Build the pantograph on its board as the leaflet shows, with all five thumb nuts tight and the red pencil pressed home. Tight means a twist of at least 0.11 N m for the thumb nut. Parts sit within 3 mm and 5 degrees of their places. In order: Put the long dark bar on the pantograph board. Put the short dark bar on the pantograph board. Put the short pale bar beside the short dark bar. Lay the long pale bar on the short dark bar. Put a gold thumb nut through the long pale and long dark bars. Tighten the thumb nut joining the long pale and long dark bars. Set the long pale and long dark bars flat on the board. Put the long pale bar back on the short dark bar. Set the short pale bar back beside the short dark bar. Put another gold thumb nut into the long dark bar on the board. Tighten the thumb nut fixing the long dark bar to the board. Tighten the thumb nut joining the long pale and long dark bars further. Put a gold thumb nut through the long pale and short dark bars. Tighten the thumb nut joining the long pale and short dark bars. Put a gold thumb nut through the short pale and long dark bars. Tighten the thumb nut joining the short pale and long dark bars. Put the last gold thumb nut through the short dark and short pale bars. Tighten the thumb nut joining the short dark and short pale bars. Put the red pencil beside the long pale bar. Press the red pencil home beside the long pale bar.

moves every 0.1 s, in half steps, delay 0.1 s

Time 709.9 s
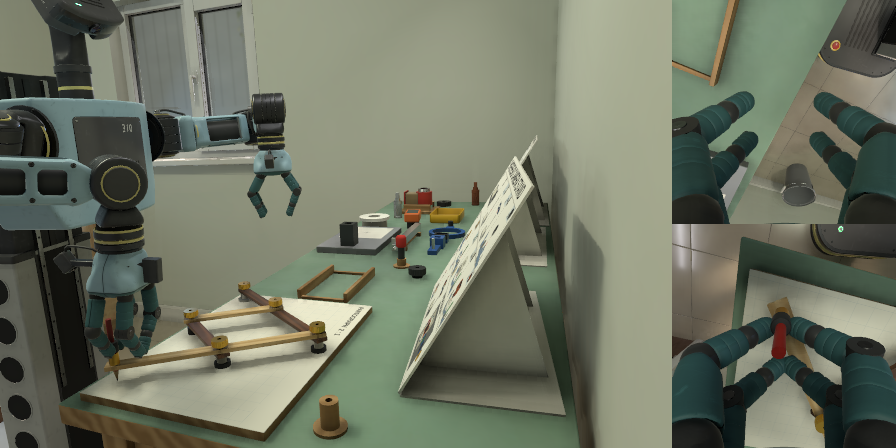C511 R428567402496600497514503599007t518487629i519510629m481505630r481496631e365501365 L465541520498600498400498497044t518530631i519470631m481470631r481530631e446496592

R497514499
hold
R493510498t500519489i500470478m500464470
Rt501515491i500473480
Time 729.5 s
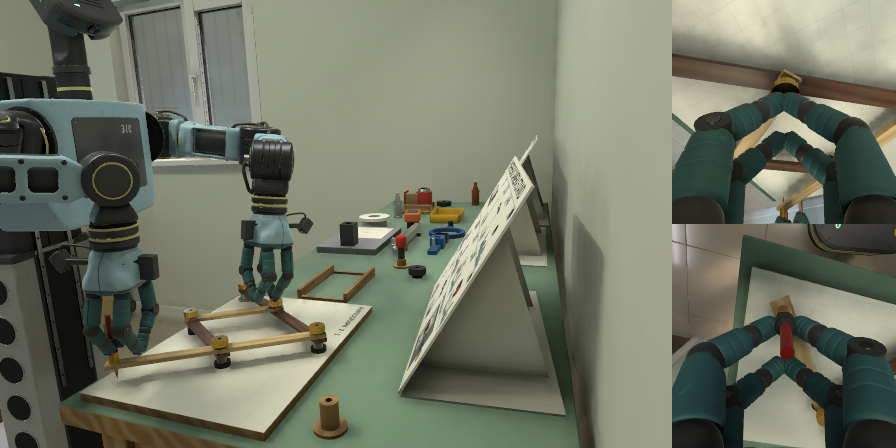C511 R428566402498600499514501599007t519489630i519513630m481505630r481495629e363500365 L466564444491599487567496426000t518505630i519495630m481495631r481506631e457507525

Ri499461471
Ri499461471
Ri499461471
Ri499461471
Ri499461471
Ri499461471
Ri499461471
Ri499461471
Ri499461471
Ri499461471
R501502502i499461471
Ri499461471
R501504502i499461471
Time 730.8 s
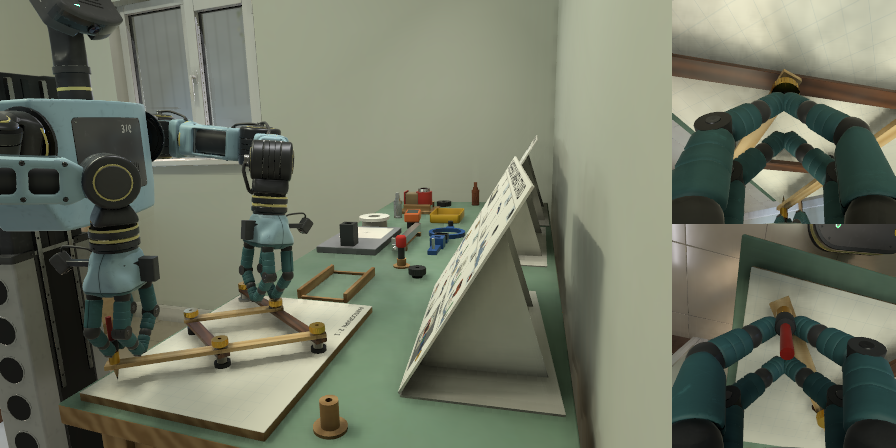C511 R428567402498600499514501599007t519489630i519513630m481505630r481495629e363500365 L466564444491599487567496426000t518505630i519495630m481495631r481506631e457507525

Ri499461471
Ri499461471
Ri499461471
Ri499461471
Ri499461471
Ri499461471
Ri499461471
R500502500i499461471
R500504500i499461471
Ri499461471
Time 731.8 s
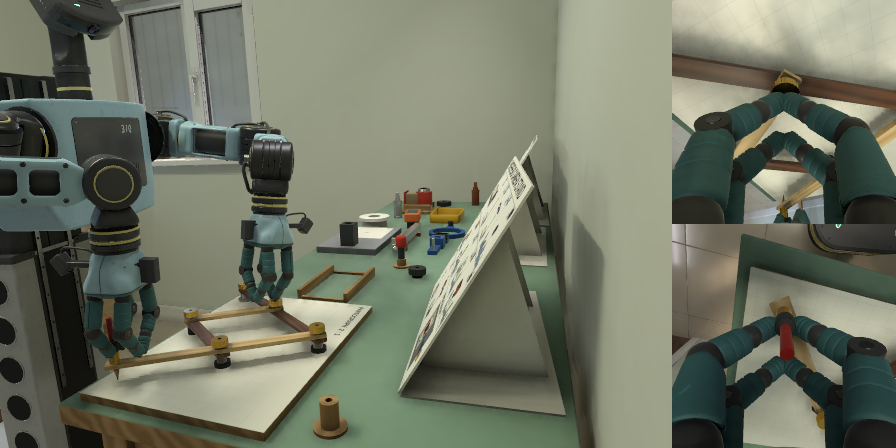C511 R428567402498600499514501599007t519489630i519513630m481505630r481495629e363501365 L466564444491599487567496426000t518505630i519495630m481495631r481506631e457507525

Ri499461471 Li500523486
Ri499461471
R501502502i499461471
Ri499461471
Ri499461471
Ri499461471
R500504500i499461471
Ri499461471
Ri499461471
Rt500524486i499461471
Ri499461471
Ri499461471
R499504503i499461471
